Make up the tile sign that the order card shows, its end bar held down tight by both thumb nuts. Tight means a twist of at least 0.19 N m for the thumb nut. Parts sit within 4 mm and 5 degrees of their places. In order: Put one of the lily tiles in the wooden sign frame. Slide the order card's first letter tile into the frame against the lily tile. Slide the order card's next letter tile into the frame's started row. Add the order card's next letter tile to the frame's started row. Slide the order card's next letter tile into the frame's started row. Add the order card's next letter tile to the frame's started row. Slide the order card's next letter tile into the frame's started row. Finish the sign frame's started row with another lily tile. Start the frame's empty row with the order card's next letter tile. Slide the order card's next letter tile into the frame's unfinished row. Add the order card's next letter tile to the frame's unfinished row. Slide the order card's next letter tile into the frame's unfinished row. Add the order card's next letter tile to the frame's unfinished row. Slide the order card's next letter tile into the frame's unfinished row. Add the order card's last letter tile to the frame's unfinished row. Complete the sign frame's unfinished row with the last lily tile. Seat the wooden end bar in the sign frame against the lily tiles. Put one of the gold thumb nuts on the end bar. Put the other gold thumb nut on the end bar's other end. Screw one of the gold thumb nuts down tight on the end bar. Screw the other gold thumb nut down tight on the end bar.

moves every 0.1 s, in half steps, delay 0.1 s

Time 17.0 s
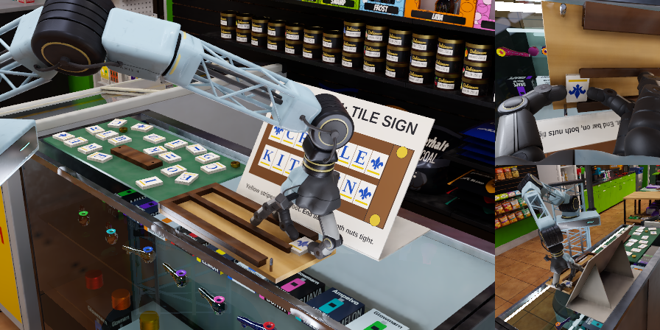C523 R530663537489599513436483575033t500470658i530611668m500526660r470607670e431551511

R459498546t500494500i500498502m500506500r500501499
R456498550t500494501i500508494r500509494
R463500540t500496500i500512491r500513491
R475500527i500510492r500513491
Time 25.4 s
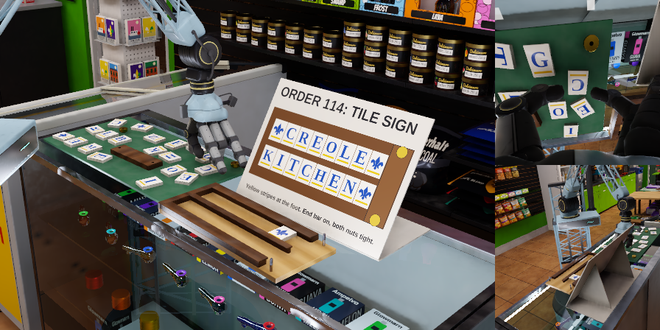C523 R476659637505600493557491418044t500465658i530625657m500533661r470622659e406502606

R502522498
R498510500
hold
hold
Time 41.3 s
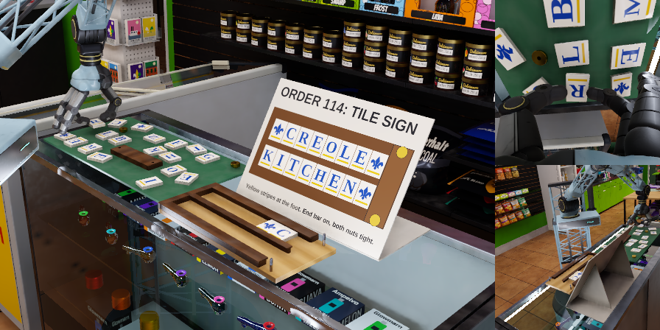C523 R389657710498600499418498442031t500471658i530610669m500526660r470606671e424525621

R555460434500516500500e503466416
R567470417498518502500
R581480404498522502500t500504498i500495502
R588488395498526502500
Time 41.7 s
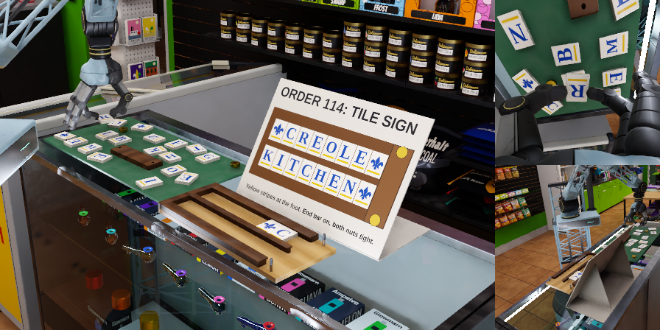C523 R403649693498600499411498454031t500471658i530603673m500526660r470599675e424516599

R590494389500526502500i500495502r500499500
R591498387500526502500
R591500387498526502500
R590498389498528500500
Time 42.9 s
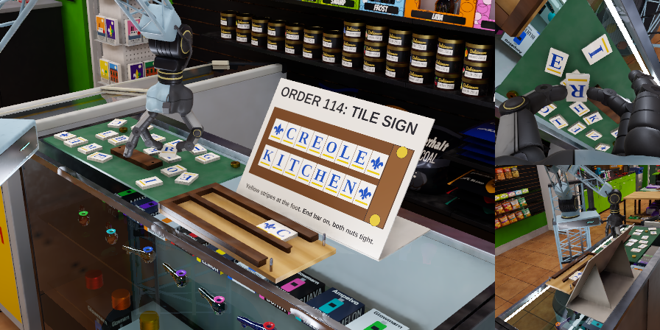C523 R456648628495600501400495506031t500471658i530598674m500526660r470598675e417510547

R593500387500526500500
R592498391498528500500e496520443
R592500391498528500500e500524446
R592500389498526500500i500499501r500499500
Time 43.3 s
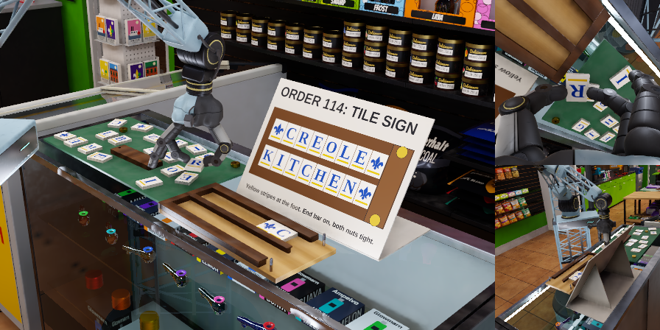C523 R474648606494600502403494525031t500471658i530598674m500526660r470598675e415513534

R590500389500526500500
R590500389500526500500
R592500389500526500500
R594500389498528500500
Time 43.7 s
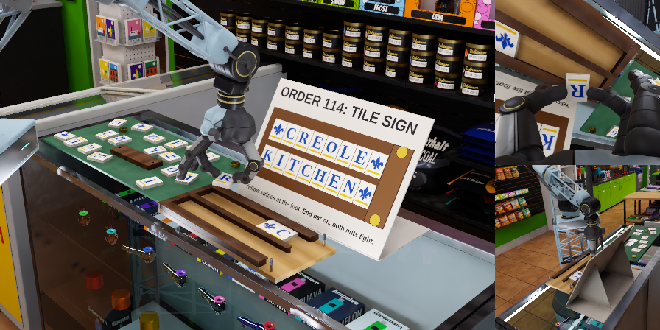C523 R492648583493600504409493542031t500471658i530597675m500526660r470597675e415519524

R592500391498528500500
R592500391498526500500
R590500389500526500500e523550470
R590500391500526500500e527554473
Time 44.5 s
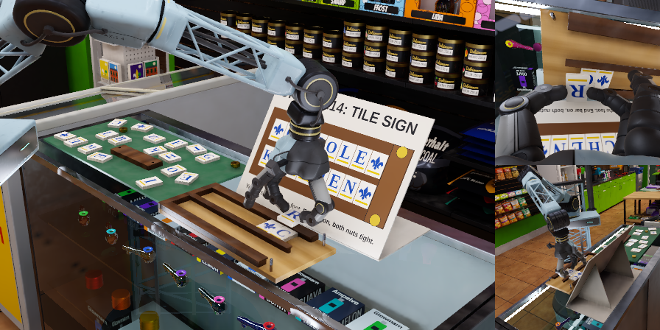C523 R527650540493600507430491571031t500471658i530597675m500526660r470597675e425539512

R534530461498510498500
R522526478498506500500
R511516491
R504508496
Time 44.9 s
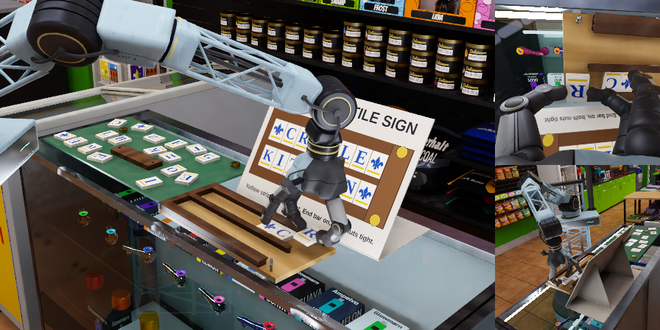C523 R534655533493600507435490575031t500471658i530597675m500526660r470597675e430547511

hold
hold
R500500502500500498500
hold
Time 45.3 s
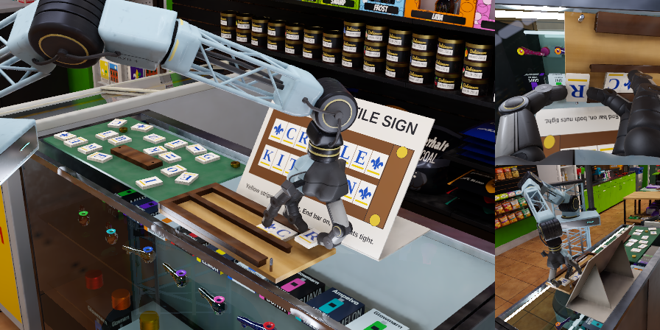C523 R534656532494600507435491575031t500471658i530597675m500526660r470597675e430548512

hold
hold
hold
R502520498506500505500i500501499r500501500
R504538496511500509500t500503499i500502499m500495498r500502499
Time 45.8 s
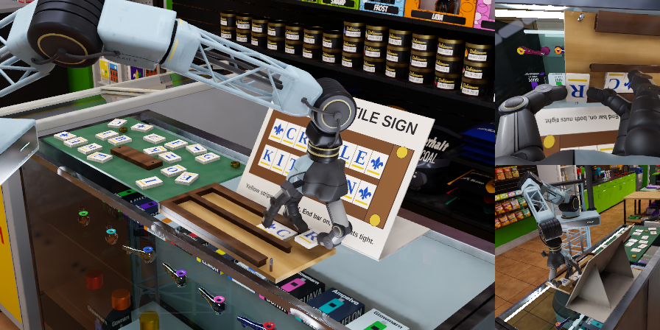C523 R534656532495600507435491575031t500471658i530597675m500526660r470597675e430547511

R504546496509500509500i500504498r500504498
R500532500i500505498r500504498
R493516507i500504498r500504498
R491512511i500503498r500503498
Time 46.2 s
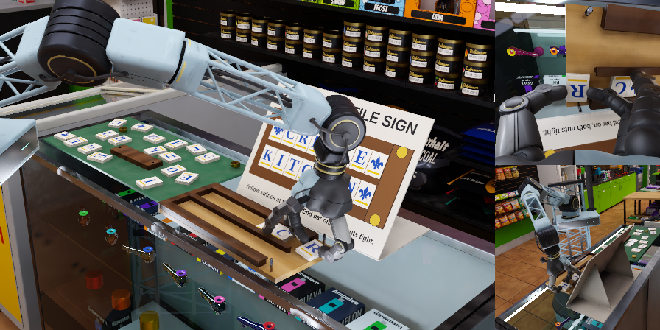C523 R535662532490599512435484575032t500471658i530601673m500526660r470601673e434555510

R486510517i500502499r500503499
R482508522i500502499r500502499
R484506516
hold
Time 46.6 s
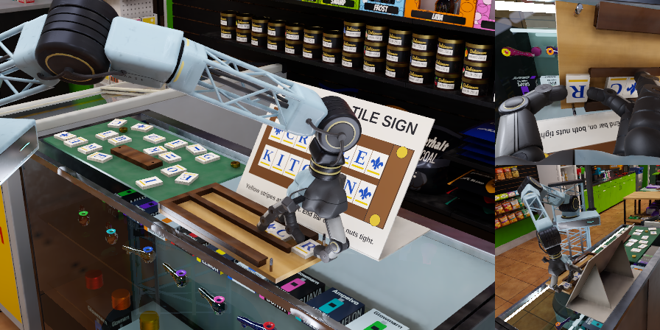C523 R533663535489599513436484575032t500471658i530606670m500526661r470607670e433554510

hold
R496502504t500502500i500500499m500496498r500501500
R493500507500500500500t500501500i500500499m500499499r500500501
R489498513t500499500i500500501m500501500r500499500
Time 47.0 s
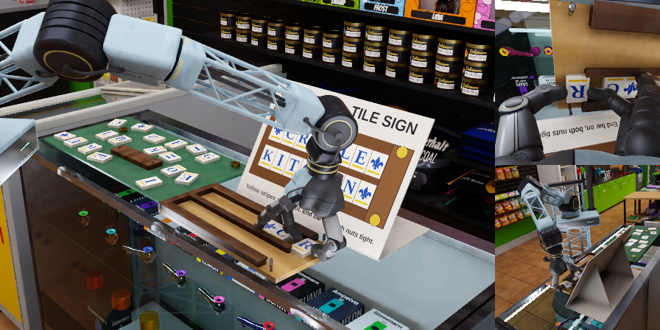C523 R532663535489599512435484575032t500471658i530607670m500526661r470608670e432553510

R484496516500500502500i500500501
R477496526t500498500m500501500r500502499
R468498537t500498500i500499500m500502500r500501500
R459500546t500496500m500504500
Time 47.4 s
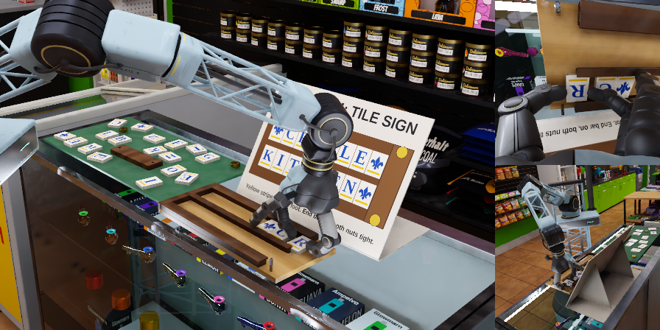C523 R529663539488599513436483575034t500470658i530607670m500527661r470607670e431551510

R454498549t500494500i500506496m500506500r500504497e480472498
R463500542502500500500t500494501i500512492r500510492e484480496
R475500527i500514490m500502499r500513490
R489500513t500497500i500511492r500511492
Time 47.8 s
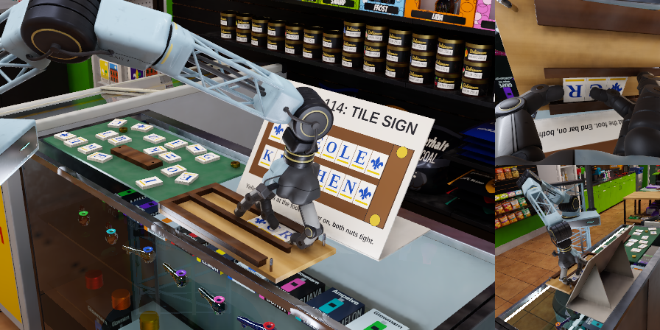C523 R521663548489599513436483575044t500465658i530612667m500532661r470612667e428545510

Ri500507494r500507494
Rr500504497
Rt500501500i500502498
Ri500504496r500504496
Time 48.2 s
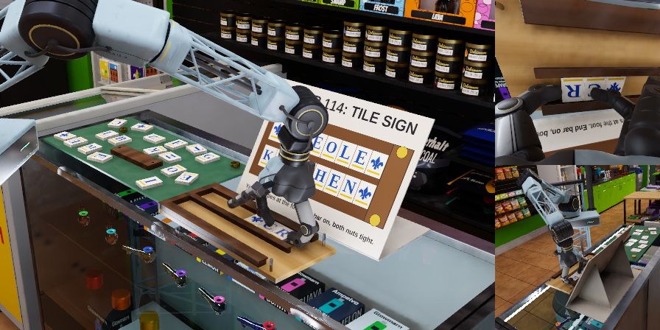C523 R519663550489598513436483575047t500462658i530621660m500532660r470622660e427544511

R500492500r500502498
R500478500t500502500
R495464506i500505496r500503497
R487454511500502500500t500503500
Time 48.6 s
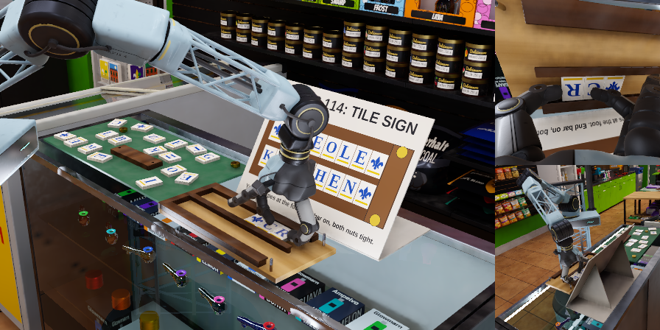C523 R519661550488598513436482575046t500463658i530621660m500532660r470622659e427543511

R471452525500506500500t500502500i500503497
R453456541498512500500
R435464559498518500500
R420474574498524500500
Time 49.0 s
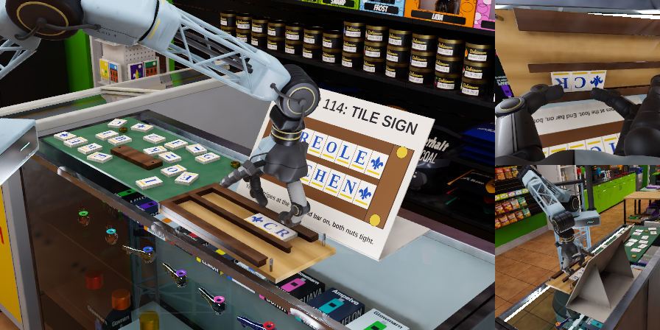C523 R514652554490599513439483577044t500465658i530625657m500532660r470622659e422534513

R407484582500528500500
R396492591500530500500e450428537
R391498597498532500500e451428547
R389500599498532500500
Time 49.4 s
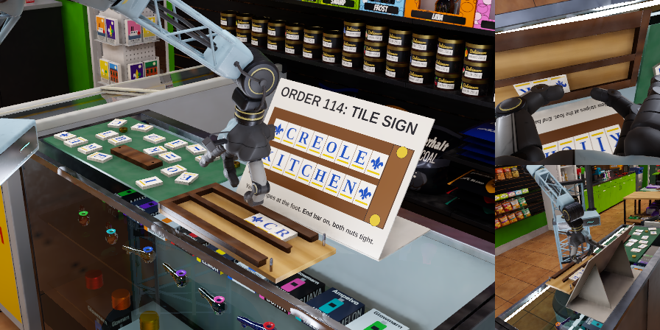C523 R497649571493599513454485588044t500465658i530625657m500532660r470623659e412519520

R391498599500532500500
R391498597500532500500
R391500597500532500500
R391500599498532500500
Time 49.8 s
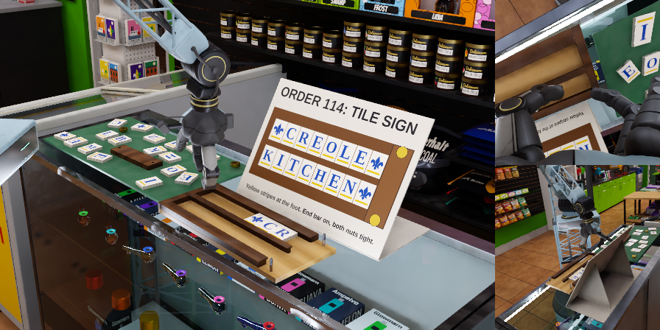C523 R475648591497599513475487596044t500465658i530625657m500532660r470623659e403504534

R391500599498532502500
R391498597500532502500
R395500593500530500500
R400500590500528500500
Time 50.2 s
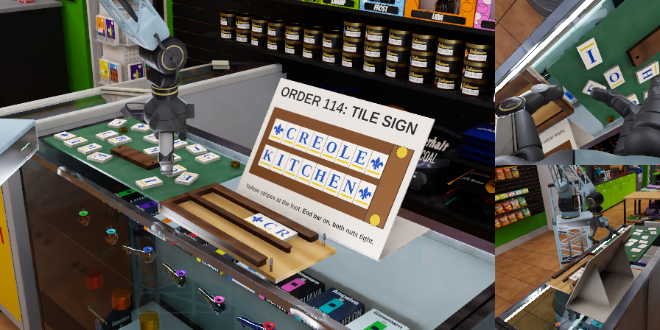C523 R453649611500599512498488599044t500465658i530625657m500532660r470623659e394493553

R404498588500528502500
R409498583500528502500e470482557
R411500581498526502500e484490540
R413504579498526502500e499498530
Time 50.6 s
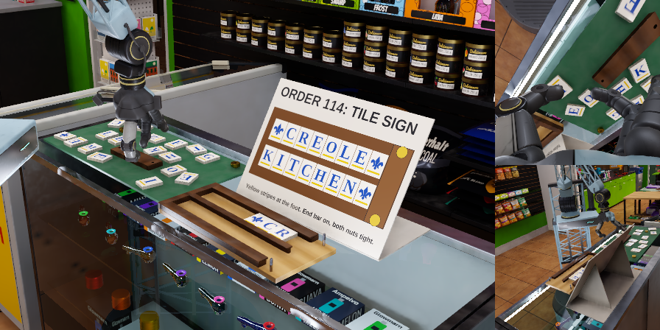C523 R433648629503599510519489598044t500465658i530625657m500532660r470623659e385487569

R415506577500524502500e507502529
R420510574500524500500e517506530
R422518570500522500500e528512537
R429526565500522502500e540518543
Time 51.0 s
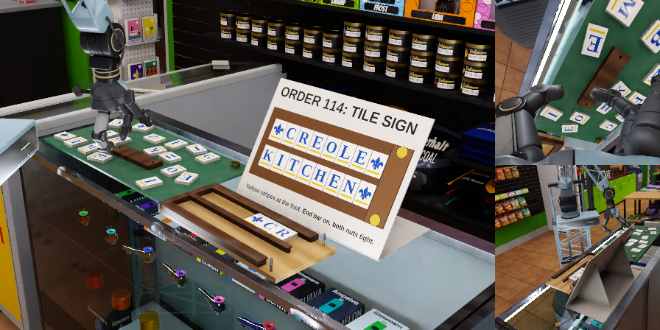C523 R416649644504600508536491593044t500465658i530625657m500532660r470623659e385487576

R442530554500518502500e544522543
R455532541500514502500e544524539
R471528527502510500500
R482520516
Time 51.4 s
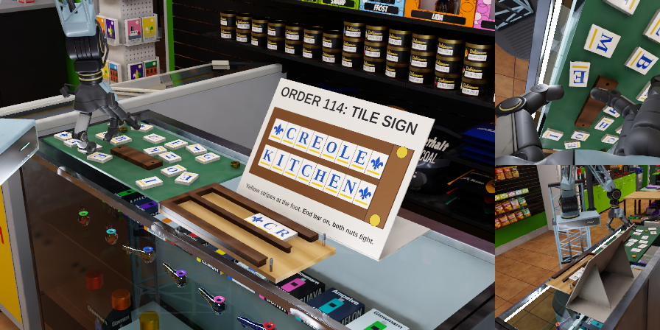C523 R403655656504600507547492588044t500465658i530625657m500532660r470623659e393491585

R491510507
hold
hold
hold
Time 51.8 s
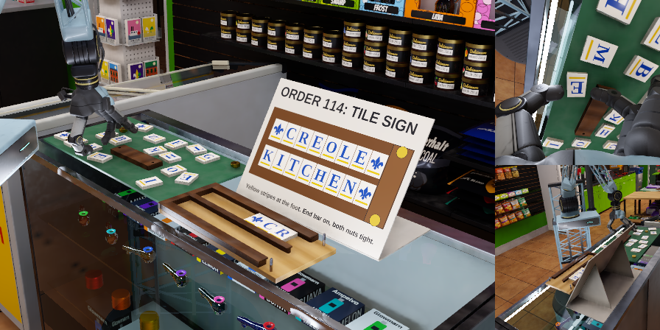C523 R401658658505600508549491586044t500465658i530625657m500532660r470623659e394492589

hold
R500502500
R500516498498500502500
R500532498496502502500
R502534500
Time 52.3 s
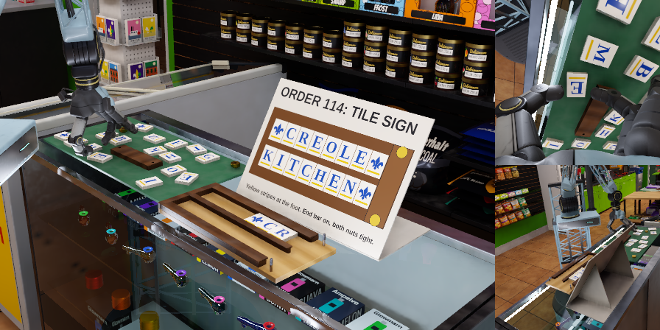C523 R401659658504600507550492586044t500465658i530625657m500532660r470623659e395493590

R500522500
R498508498
R500502498
hold
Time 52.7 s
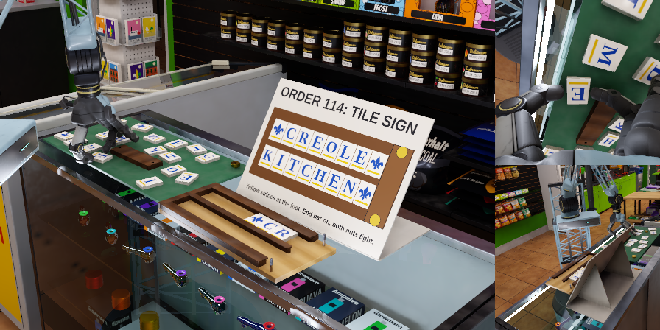C523 R401664658504600506550493586044t500465658i530625657m500532660r470623659e399495594

Rt500503500m500499500r500502498
Rt500507500m500496501
hold
Rt500505500m500495500
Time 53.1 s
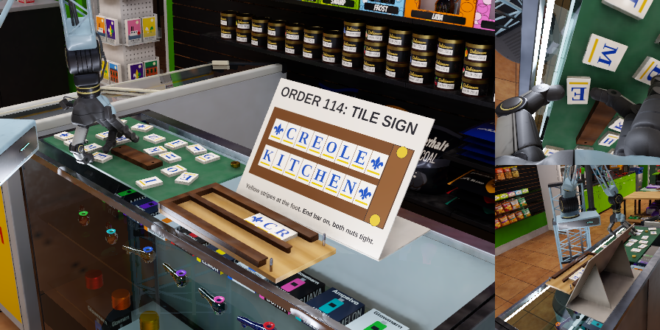C523 R401664658504600506550493586040t500467658i530625657m500531660r470622660e398495595

Rt500503500m500495500
Rt500499500m500499500
Rt500499499i500498502m500497499r500502498
Rt500500499i500493506m500496498r500499501
Rt500502499i500493506m500495498r500497502
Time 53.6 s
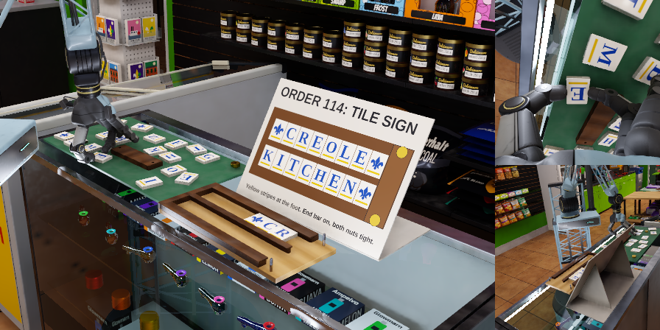C523 R401664658504600506550493586033t500470658i530624657m500527660r470621660e398495595

Ri500492506m500497499r500497503
Ri500492506r500497502
Ri500492505r500494504
Ri500493505
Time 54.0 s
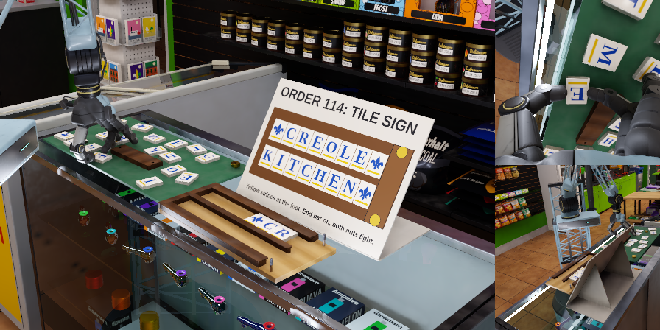C523 R401664658504600506550493586032t500471658i530615665m500526660r470616664e398495595

Rm500497499r500494504
R500494498t500503499i500493505m500495499r500493505
R500480498i500492505r500492505
R505464494498498502500i500492505r500492504
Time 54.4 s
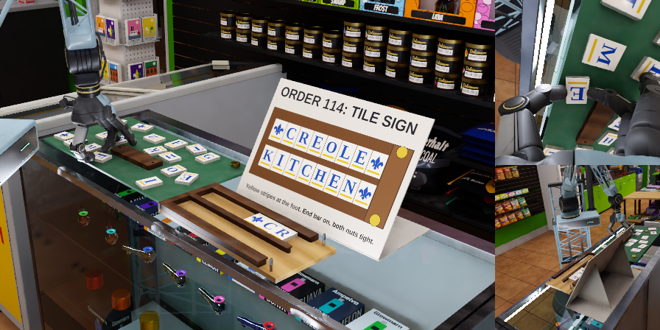C523 R401663658504600506550493586032t500471658i530609669m500526660r470607670e397494593

R511454489500496502500t500504499i500493504m500494498r500494503
R527452477500494500500i500493504r500494503e472478443
R543456460500490500500i500494503e462474446
R558464444500486502500i500495502r500496502e459476449
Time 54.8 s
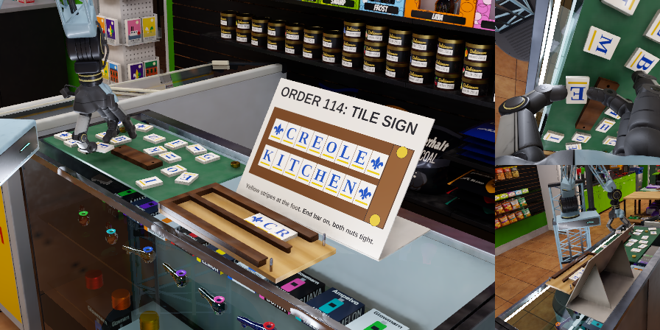C523 R405654654504600506547493588032t500471658i530602673m500526660r470601673e393491585

R574474432500482502500e463482452
R583482422500478500500e470488459
R585488419500476500500e479492468
R589490417500476500500e491494473
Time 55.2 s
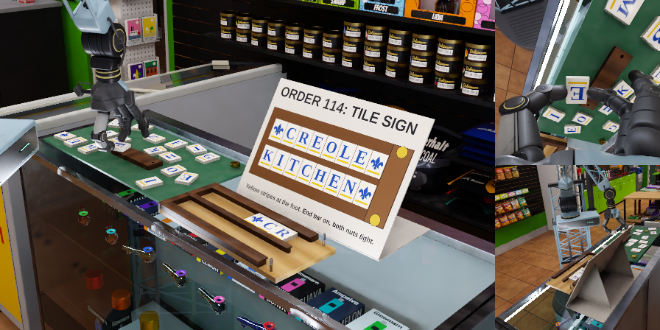C523 R420649640502600507535493593031t500471658i530598675m500526660r470598675e386488575

R592496415500476500500e510504461
R592498413498476500500e526514444
R596500410498474500500
R601500406500472498500
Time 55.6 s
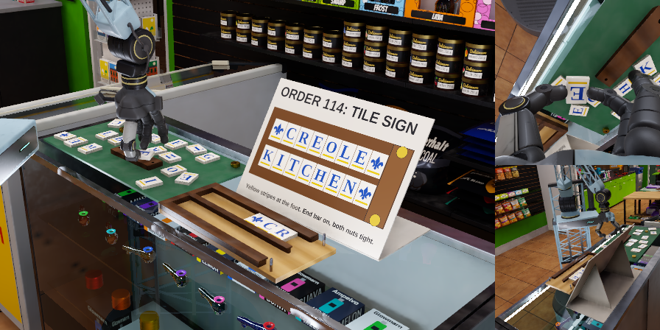C523 R438648623501600508519492598031t500471658i530598675m500526661r470598675e388488566

R601500404500472498500
R601500404500474498500
R603500406498474500500
R603500406498472500500
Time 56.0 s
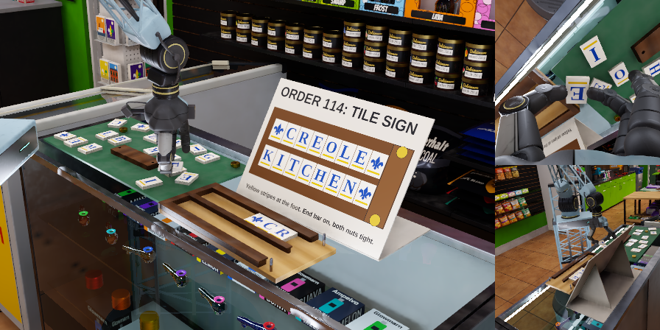C523 R459648604499600509500491600031t500471658i530598675m500526661r470598675e395495550

R603500404498472498500
R603500404500472498500
R603500406500474498500
R605500405500474500500
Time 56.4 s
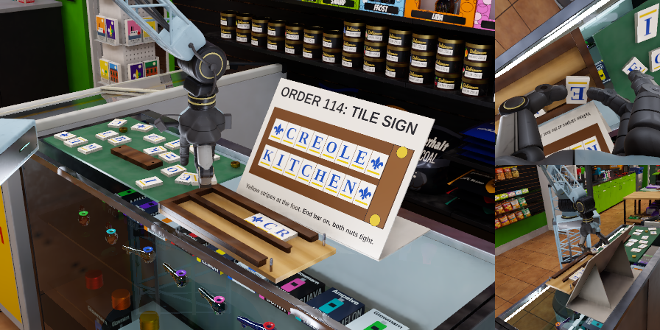C523 R479648584498600509480491598031t500471658i530598675m500526661r470598675e403504534

R603500404498474500500e539562438
R603500406498472498500t500504498
R603500406500472498500
R605500407500474498500
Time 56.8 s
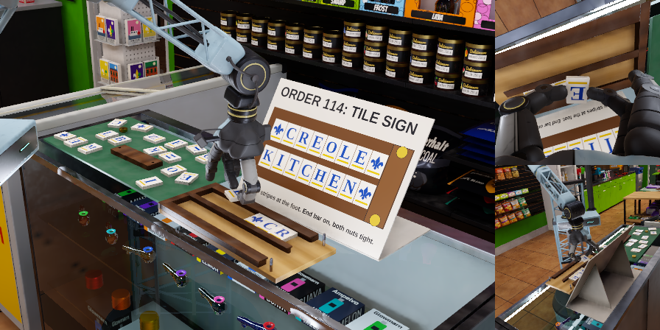C523 R500648564496600508461491592031t500471658i530598675m500526661r470598675e411517521

R603500406498474498500
R600502410498474498500
R591506419498476498500
R582514428498480498500
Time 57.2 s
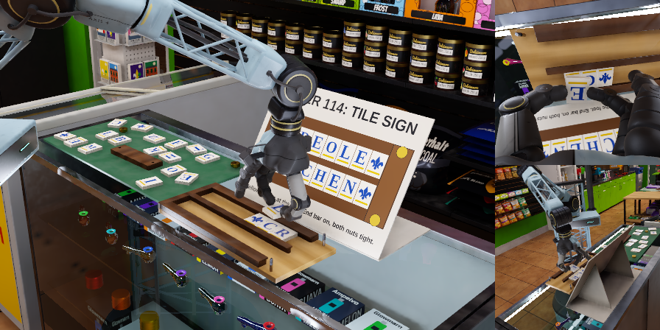C523 R520648545495600508445490583031t500471658i530598675m500526661r470598675e420532513

R566524445498484498500
R551528459498488498500e533556492
R533528473498492498500
R520522484498494498500
